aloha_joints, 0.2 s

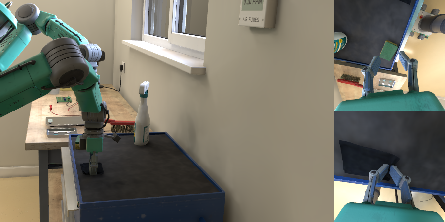R joints 124 9 49 106 -60 -53 73, 441 -66 971, 0 -1 -100, 0 -100 1, 6. L joints 147 25 43 108 -43 -67 -11, 445 192 1139, 0 0 -100, -89 -46 0, 46. Torso joints 342. Base. Camera 300 -1352 1506, 29 93 -23, 96 -28 6
[2.574, 0.437, 0.742, 1.889, -0.752, -1.173, -0.200, 0.40, 2.166, 0.163, 0.861, 1.844, -1.040, -0.929, 1.282, 0.05, 0.342, 0.000, 0.000, 0.000]

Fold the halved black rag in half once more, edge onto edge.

[2.576, 0.439, 0.742, 1.892, -0.753, -1.173, -0.200, 0.40, 2.187, 0.119, 0.878, 1.814, -1.008, -0.979, 1.288, 0.06, 0.342, 0.000, 0.000, 0.000]
